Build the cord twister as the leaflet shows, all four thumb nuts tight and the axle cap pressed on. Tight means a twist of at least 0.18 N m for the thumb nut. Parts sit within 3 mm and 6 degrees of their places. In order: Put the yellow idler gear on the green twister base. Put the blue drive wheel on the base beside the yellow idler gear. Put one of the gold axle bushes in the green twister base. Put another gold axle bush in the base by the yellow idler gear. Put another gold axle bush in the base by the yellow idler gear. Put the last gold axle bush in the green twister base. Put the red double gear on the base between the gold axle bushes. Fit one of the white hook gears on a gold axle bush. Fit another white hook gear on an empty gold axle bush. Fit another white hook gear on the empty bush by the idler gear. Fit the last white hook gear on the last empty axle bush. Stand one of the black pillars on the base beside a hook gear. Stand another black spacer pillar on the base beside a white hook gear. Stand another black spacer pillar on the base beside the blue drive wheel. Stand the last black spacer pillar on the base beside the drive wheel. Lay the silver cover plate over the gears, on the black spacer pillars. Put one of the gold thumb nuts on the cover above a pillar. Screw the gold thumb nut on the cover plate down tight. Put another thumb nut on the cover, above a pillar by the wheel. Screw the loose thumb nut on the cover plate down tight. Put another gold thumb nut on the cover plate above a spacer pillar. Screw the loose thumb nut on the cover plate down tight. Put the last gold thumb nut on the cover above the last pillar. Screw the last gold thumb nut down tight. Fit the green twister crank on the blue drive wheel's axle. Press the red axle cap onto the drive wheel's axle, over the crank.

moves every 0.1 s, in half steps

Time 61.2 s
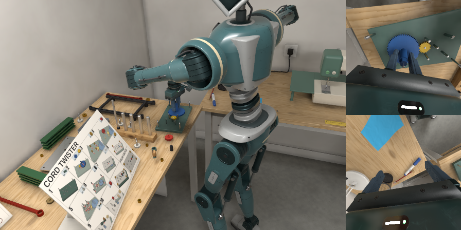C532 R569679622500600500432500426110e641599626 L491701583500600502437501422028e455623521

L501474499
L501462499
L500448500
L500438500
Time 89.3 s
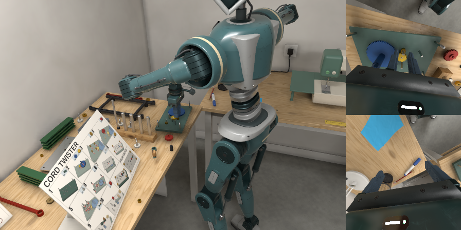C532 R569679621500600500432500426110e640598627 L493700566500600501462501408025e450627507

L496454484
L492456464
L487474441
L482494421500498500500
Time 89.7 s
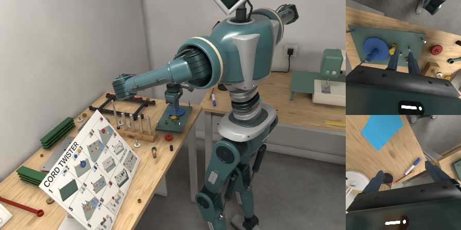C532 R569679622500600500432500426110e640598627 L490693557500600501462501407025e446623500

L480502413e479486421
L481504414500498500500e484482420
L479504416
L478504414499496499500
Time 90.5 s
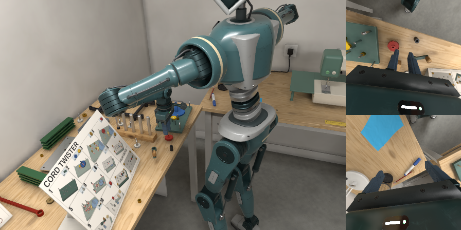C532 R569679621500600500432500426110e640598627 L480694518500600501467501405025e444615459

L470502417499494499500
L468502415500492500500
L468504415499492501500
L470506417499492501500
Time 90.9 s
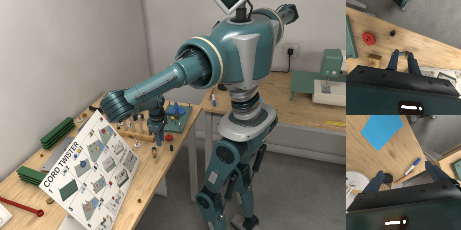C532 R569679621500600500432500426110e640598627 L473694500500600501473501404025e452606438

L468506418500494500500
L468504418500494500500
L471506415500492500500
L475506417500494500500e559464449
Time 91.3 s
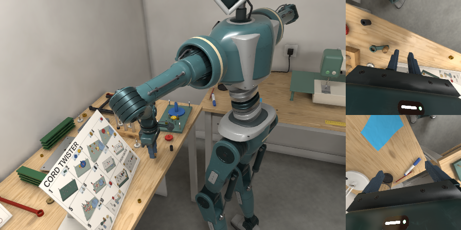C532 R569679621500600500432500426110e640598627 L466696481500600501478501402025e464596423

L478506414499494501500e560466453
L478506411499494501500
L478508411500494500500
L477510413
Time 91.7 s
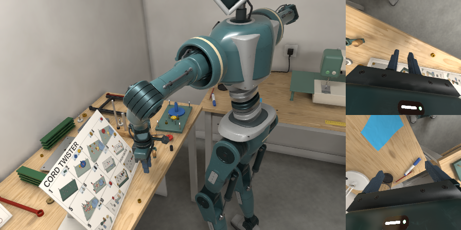C532 R569679621500600500432500426110e640598627 L462697462499600501482501402025e477588414

L478508417500496500500
L481506420500494500500
L482506427e524484491
L484506436499496501500
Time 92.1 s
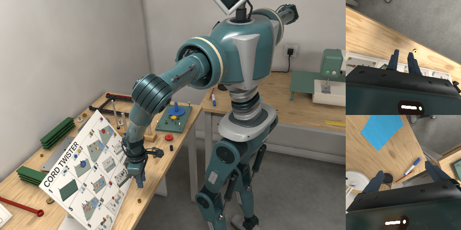C532 R569679621500600500432500426110e640598627 L457699445499600501485501401025e483583411

L487510447
L489514456499498499500
L491520473
L493524487
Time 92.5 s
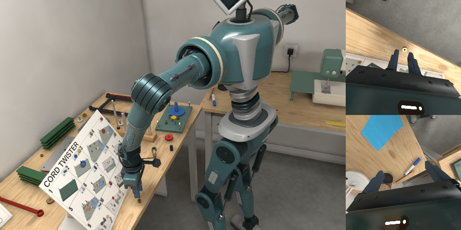C532 R569679621500600500432500426110e640598627 L455702437500600501486501401025e483582411

L497520494
L499512499
L500506500
hold
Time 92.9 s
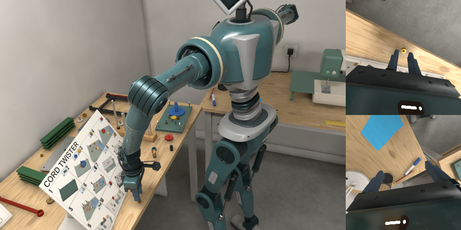C532 R569679621500600500432500426110e640598627 L455705436500600501486501401025e480584412

hold
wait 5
L500502500
L500506500
L500510500
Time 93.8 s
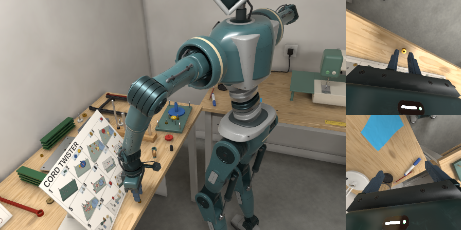C532 R569679621500600500432500426110e640598627 L455706437500600501486501401025e480584412

L500510500500498500500
L499510499
L499510499
L500512500
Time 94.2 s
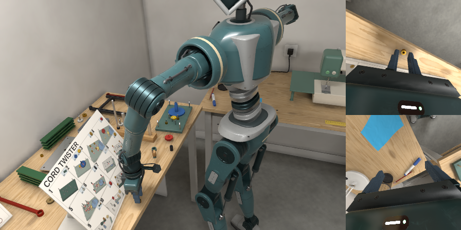C532 R569679621500600500432500426110e640598627 L455708436500600501487501401025e478586413

L500512500
L500510497
L500510497
L499510499
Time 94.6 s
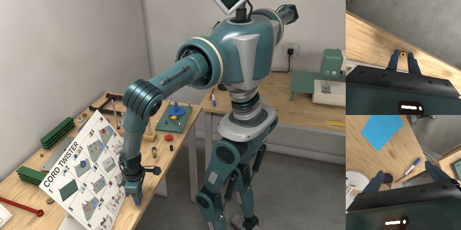C532 R569679621500600500432500426110e640598627 L455711436500600501487501401025e476587414

L499508501
L500506500
hold
hold
L500500500500500500495
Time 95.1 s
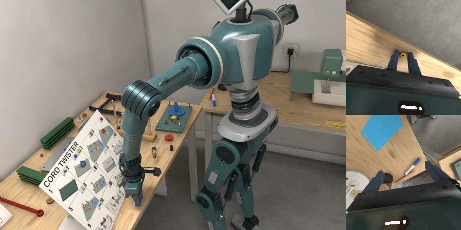C532 R569679621500600500432500426110e640598627 L454712436500600501487501401025e475588415

hold
hold
L500500500500500500495
hold
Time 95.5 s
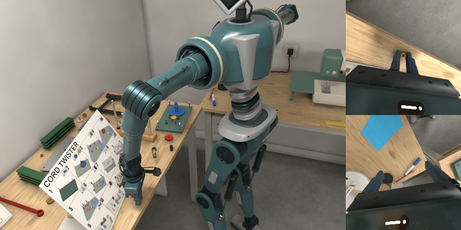C532 R569679621500600500432500426110e640598627 L454712436499600501487501401015e475588415

L500500500500500500495
hold
L500500500500500500497
hold
L500500500500500500497
L500500500500500500497
L500500500500500500497
L500500500500500500497
L500500500500500500497
L500500500500500500497
L500500500500500500497
L500500500500500500497
L500500500500500500497
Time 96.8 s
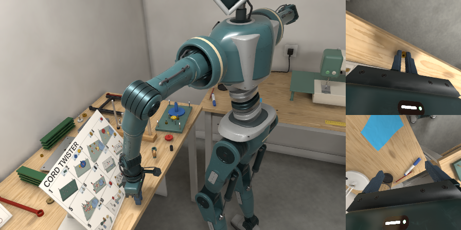C532 R569679621500600500432500426110e640598627 L454712436499600501487501401012e475588415

L500496500500500500497
L500488500500500500497
L500478500500500500497
L500466500500500500497e530482486
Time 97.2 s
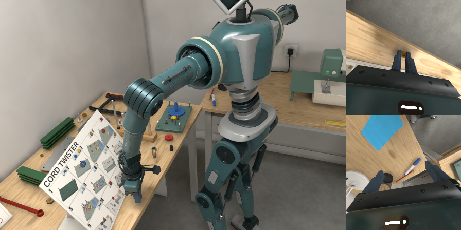C532 R569679621500600500432500426110e640598627 L454708436500600501487501401012e477586414

L501454504500500500497e540476482
L502444509501500501497
L509452527500502500497
L515468557500504500497
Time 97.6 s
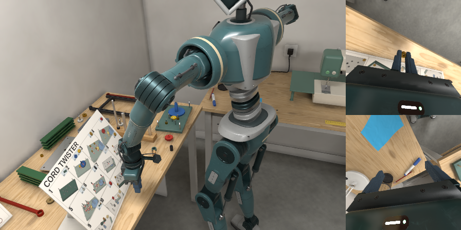C532 R569679621500600500432500426110e640598627 L456697441499600501486501401012e485581410

L518484576500506500500
L519496583500508500497
L523500584500506500497
L523498584501506499497
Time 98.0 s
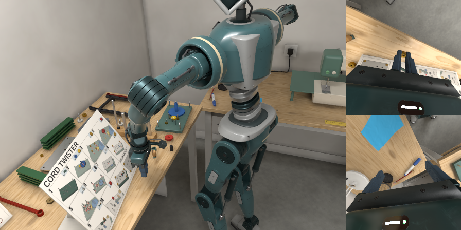C532 R569679621500600500432500426110e640598627 L461696459499600501481500402012e480584412

L523496582501506499497
L523498582500506500497
L525498583500508500497
L523496584500508500497
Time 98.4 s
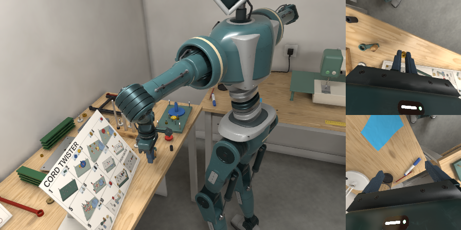C532 R569679621500600500432500426110e640598627 L466695477499600501476501403012e470592418

L523496582500508500497
L525498580501508499497
L526498582501510499497
L528498580500510500497e443542571
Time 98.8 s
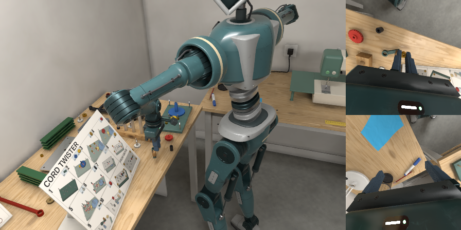C532 R569679621500600500432500426110e640598627 L472695495500600501470501405012e458602429

L528496580500510500497e444538581
L525494583500510500497e451538586
L525494583500510500497e459538589
L522496580500508500497e466532591
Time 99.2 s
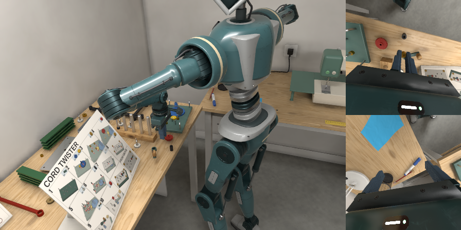C532 R569679621500600500432500426110e640598627 L477694513499600501463500407012e447610448

L515496581500508500497e472526591
L514494583501510499497
L511494585501510499497
L511496585500508500500
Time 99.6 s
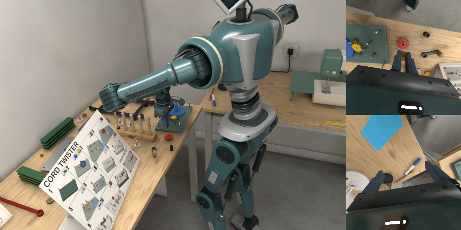C532 R569679621500600500432500426110e640598627 L480693532500600501456501410012e442615468

L508498585501508501497
L502498585501508501497
L501500581500506500497e502504577
L503500574501506499497e506502571
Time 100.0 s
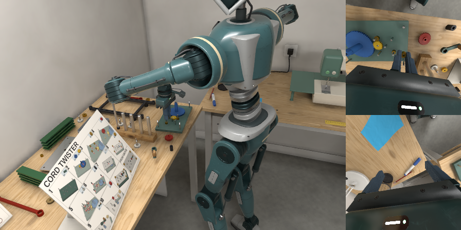C532 R569679621500600500432500426110e640598627 L481693550500600501452500412012e442618487

L501502567501506499497e509504560
L499500561500506500497
L499500555501506501497
L499502550501504501497
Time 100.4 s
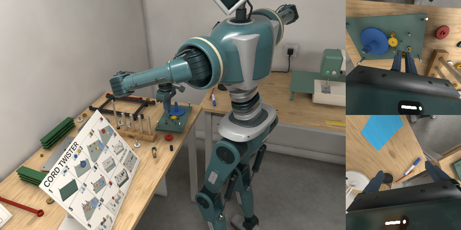C532 R569679622500600500432500426110e640598627 L481693563499600501448501415012e444619499

L501506543500502500497
L501510534500502500497
L501516521501502499497
L501520510501502499497
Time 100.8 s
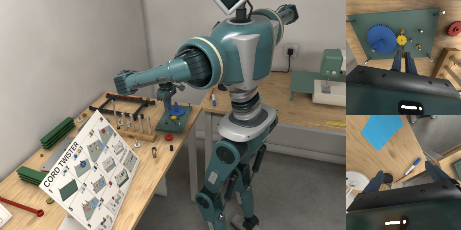C532 R569679622500600500432500426110e640598627 L481696570500600501447501415012e447621505

L500516503501500501497
L499512501501500501497
L500508500500500500497
L500502500500500500497
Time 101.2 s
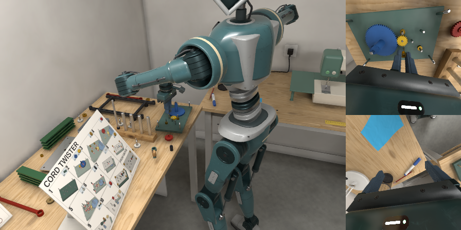C532 R569679621500600500432500426110e640598627 L481698570500600501446501416012e448622505

L500500500500500500497
L500500500500500500497
L500500500500500500497
L500500500500500500497
L500500500500500500497
L500500500500500500497
L500500500500500500497
L500500500500500500497
L500500500500500500497
L499502499500500500497
L500504497500500500497
L500504497500500500497
L500504500500500500497
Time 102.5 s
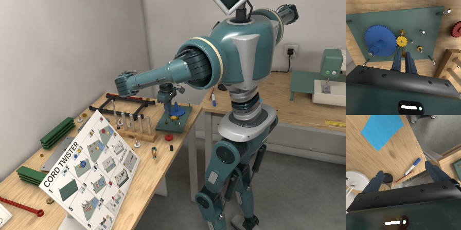C532 R569679621500600500432500426110e640598627 L481698570500600501446501416012e448623505

L500504500500500500497
L500504500500500500497
L499506499500500500497
L499506499500500500497
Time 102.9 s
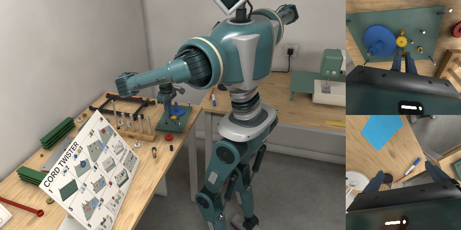C532 R569679621500600500432500426110e640598627 L481700569500600501446501416012e448623505

L500508500500500500497
L499508501500500500497
L500510500500500500497
L501510499500500500497
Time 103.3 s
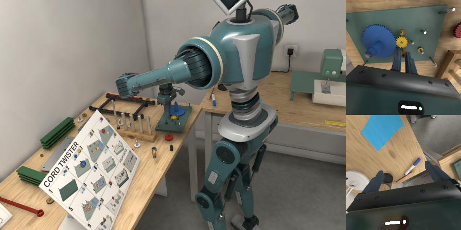C532 R569679622500600500432500426110e640598627 L481701570500600501446501416012e448624505

L501508499500500500497
L501508499500500500497
L501510499500500500497
L501510499497500500497
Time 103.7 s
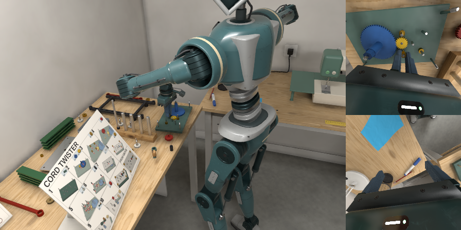C532 R569679622500600500432500426110e640598627 L481703570499600502446501416012e449625505

L500508500497500500497
L500508500500500500497
L500506500
hold
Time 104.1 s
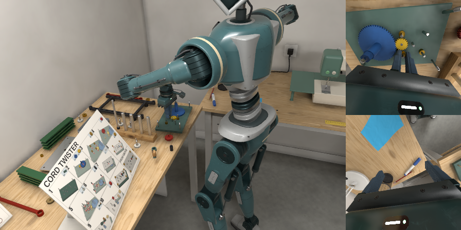C532 R569679621500600500432500426110e640598627 L481705570499600501446501416012e449626506

L500500500500500500497
L500500500500500500497
L500500500500500500513
hold
hold
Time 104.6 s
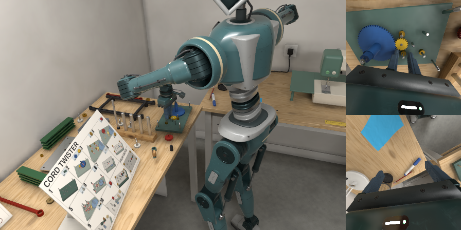C532 R569679621500600500432500426110e640598627 L481705570499600501446501416025e449626506

hold
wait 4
L500494500
L500486500
L500474500e493480501
